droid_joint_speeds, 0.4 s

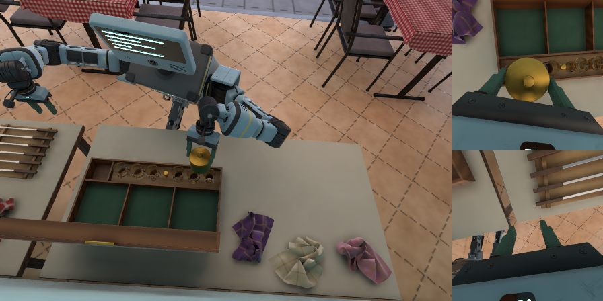R joints 152 62 -86 94 -75 115 -161, 492 -391 203, 0 0 -100, 29 -96 0, 50. L joints 138 62 -62 126 94 -107 63, 458 287 204, 42 0 -91, 0 -100 0, 83. Torso joints 256. Base. Camera 855 486 1022, -49 -12 -86, -34 94 6

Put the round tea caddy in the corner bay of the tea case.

[-0.01, 0.00, 0.00, 0.00, 0.00, -0.01, 0.00, 0.55, 0.10, -0.62, -0.24, -0.29, -0.11, 0.18, 0.02, 0.30, 0.003, 0.000, 0.000, 0.000]
